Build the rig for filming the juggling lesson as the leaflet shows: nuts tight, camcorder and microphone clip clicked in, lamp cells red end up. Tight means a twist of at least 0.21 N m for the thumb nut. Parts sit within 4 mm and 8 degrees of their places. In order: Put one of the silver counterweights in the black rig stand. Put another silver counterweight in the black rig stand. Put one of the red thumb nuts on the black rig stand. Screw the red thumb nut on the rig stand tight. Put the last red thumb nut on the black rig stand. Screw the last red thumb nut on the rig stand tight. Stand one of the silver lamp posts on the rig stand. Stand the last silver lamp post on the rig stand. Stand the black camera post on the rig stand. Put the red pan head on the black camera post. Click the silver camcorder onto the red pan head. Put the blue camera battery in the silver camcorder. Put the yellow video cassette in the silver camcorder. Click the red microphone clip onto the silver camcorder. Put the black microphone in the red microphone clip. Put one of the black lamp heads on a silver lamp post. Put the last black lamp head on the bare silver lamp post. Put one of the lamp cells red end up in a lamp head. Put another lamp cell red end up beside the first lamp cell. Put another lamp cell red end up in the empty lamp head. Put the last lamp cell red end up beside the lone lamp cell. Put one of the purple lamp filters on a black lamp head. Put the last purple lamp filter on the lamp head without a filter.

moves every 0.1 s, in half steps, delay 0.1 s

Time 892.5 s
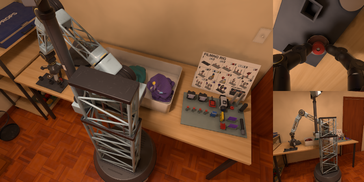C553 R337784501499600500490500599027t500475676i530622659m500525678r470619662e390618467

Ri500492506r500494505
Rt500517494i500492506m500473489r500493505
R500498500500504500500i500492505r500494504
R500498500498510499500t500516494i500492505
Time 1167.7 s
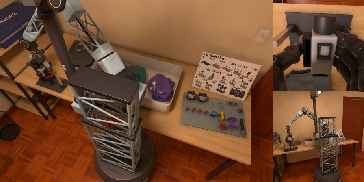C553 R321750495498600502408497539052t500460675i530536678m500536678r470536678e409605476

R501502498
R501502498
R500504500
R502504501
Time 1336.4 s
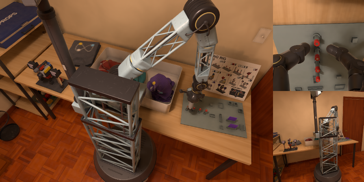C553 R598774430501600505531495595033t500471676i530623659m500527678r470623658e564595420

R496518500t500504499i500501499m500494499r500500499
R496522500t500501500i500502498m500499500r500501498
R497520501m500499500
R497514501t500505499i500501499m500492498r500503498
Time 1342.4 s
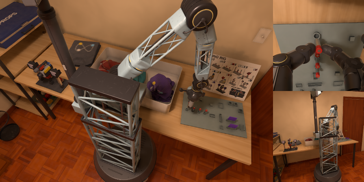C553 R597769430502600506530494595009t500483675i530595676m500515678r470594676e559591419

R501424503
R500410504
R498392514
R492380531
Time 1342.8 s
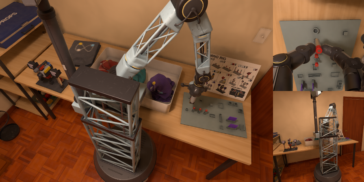C553 R598755430502600506530494595009t500483675i530595676m500515678r470594676e547581420

R487374565499492502500
R481382595499480502500
R473412631499464502500
R461446652499450502500
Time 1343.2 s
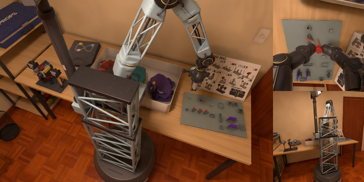C553 R595730442502600506524494597009t500483675i530595676m500515678r470594676e524570423

R442476654500442500500
R422492645502442501500
R397496628502442501500
R383494615502442501500
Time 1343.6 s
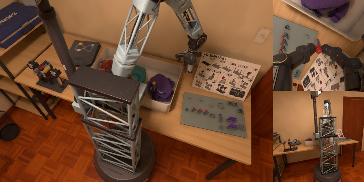C553 R584722472500600506487494599009t500483675i530595676m500515678r470594676e517568429

R368496605504442502500
R358498598504442502500
R350504592501442503500
R346504590501442503500
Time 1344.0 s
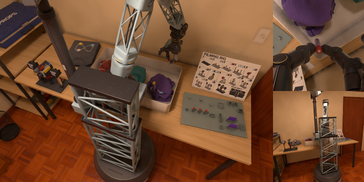C553 R558722494497600505448494585009t500483675i530595676m500515678r470594676e509566433

R341504582503442504500
R341502573503442504500
R340504570503442504500
R338506571503442504500
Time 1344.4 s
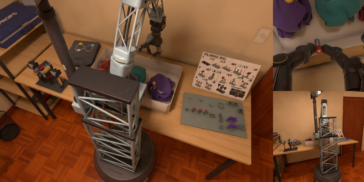C553 R526722511495600504418493557009t500483675i530595676m500515678r470594676e502566438

R336504566503442504500
R332500555501442503500
R327496542501442503500
R325496532501442503500
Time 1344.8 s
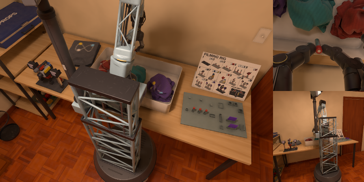C553 R493723524493600501402493520009t500483675i530595676m500515678r470594676e498567446

R329498520501442503500
R331502510500442504500
R333502502500444504500
R333502493500444504500
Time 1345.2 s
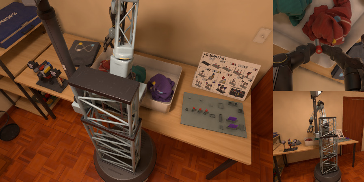C553 R457722529493600498403492478008t500483675i530595676m500515678r470594676e492570456

R333502478500442504500
R336502464500442504500
R338502454501442503500
R340502446501444503500
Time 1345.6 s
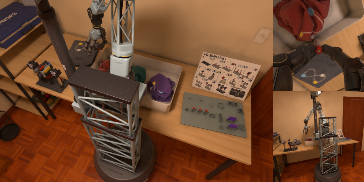C553 R423723525493600494420491441008t500483675i530595676m500515678r470594676e485574467

R341502439499444502500
R342500436498446504500
R347502436499456502500
R352504438499470502500
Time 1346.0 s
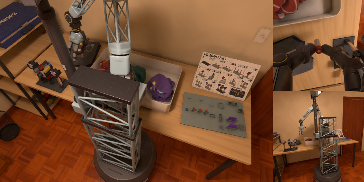C553 R390723513495600492449490415008t500483675i530595676m500515678r470594676e472580477

R361504443501484503500
R377500448
R394496452
R410496457
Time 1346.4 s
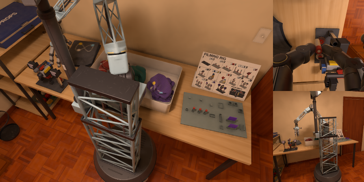C553 R362724501496600491462490408008t500483675i530595676m500515678r470594676e454586483

R425506466
R441518476
R464524487
R485524495499500502500
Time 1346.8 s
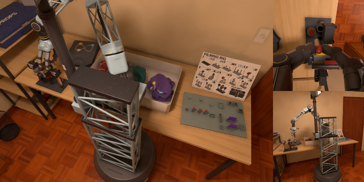C553 R345725494496600491462490408008t500483675i530595676m500515678r470594676e442591484

R499514497
hold
hold
hold
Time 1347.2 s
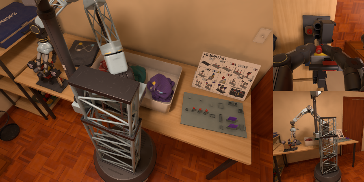C553 R343728493495599491462490408008t500483675i530595676m500515678r470594676e440593485

hold
hold
R500504500
R498508499
R498512499
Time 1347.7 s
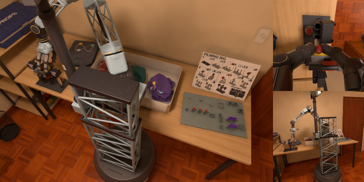C553 R343729493495599491462490408008t500483675i530595676m500515678r470594676e440593485

R499514497
R501516498
R500516500502500501500
R500514500
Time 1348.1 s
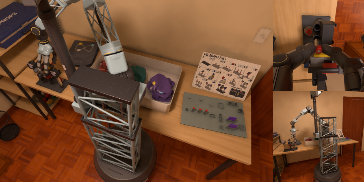C553 R343732493495599491462490408008t500483675i530595676m500515678r470594676e439594486

R502510501
R500508500
R500506500
hold
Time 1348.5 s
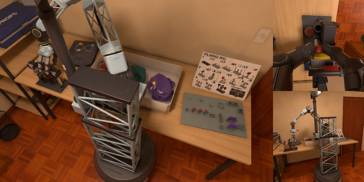C553 R343734493495599491462490408008t500483675i530595676m500515678r470594676e438595486

R500500500
hold
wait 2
R501502498
R502504496t500509497m500488496
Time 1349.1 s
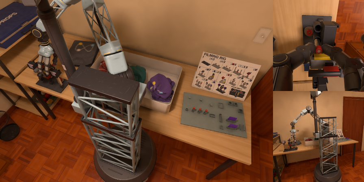C553 R343735493495599491462490408008t500483675i530595676m500515678r470594676e437595487

R502506496
R501506498
R500506500
R500506500
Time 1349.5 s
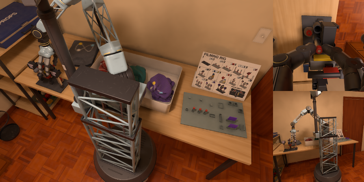C553 R343736493495600491462490408008t500483675i530595676m500515678r470594676e437595487

R500504500
R501504498
R501504498
R501504498
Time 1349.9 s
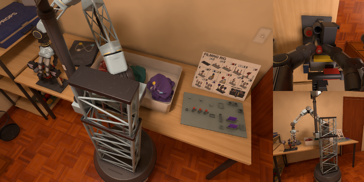C553 R343737493495599491462490408008t500483676i530595676m500515678r470594676e436596487

hold
R500500500
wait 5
Rt500504498m500493497
Rt500501500m500499500
